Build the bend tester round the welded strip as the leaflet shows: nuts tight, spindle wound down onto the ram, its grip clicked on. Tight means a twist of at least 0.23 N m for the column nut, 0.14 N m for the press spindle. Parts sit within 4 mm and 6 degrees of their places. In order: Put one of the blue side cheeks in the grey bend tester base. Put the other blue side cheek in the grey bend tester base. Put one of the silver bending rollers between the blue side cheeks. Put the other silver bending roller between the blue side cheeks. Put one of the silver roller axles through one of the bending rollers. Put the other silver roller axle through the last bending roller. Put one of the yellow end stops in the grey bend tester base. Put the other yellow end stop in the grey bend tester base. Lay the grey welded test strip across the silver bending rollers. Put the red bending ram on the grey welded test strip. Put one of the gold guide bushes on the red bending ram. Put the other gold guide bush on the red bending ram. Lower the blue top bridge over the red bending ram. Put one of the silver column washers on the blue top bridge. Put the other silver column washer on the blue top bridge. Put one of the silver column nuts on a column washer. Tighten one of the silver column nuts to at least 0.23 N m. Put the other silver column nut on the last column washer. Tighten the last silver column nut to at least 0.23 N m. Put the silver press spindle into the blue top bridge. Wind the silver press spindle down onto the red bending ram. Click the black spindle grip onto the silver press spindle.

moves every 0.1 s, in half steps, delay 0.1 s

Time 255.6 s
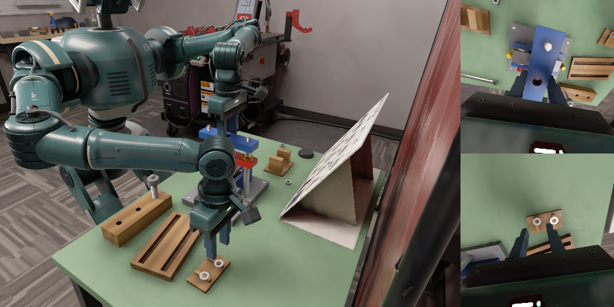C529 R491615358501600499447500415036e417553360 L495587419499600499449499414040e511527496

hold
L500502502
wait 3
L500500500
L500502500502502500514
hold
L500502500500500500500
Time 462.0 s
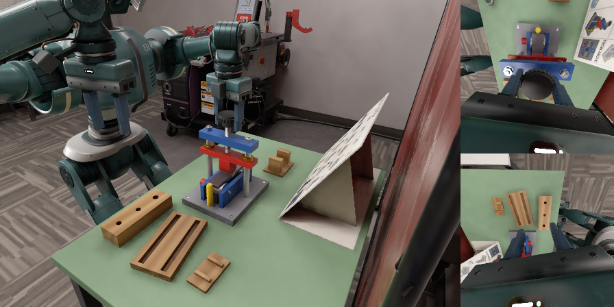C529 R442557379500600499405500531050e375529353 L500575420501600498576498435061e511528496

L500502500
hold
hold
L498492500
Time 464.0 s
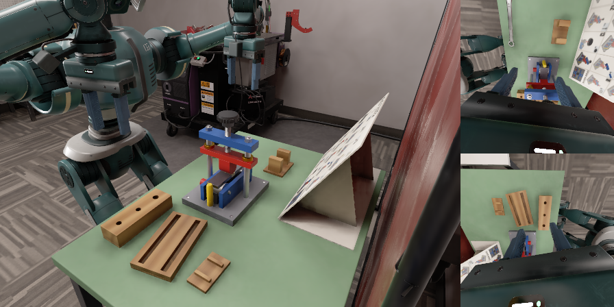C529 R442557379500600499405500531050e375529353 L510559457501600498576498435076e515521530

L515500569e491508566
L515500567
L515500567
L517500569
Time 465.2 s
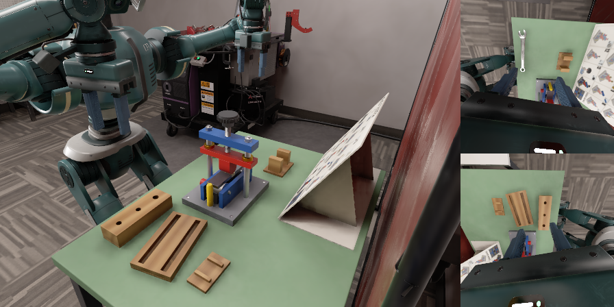C529 R442557379500600499405500531050e375529353 L518558491500600498576498435076e508530562

hold
hold
hold
L500500500
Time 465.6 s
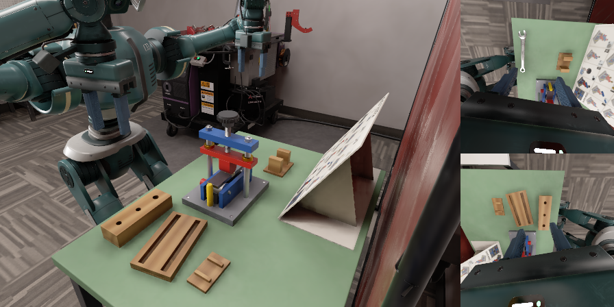C529 R442557379500600499405500531050e375529353 L518558491500600498576499435076e507530562

hold
hold
hold
hold
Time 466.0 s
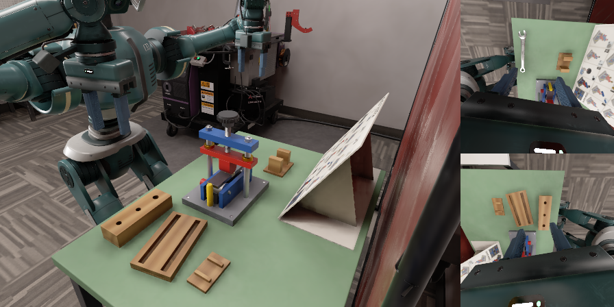C529 R442557379500600499405500531050e375529353 L518558491500600498576498435076e507530562

done
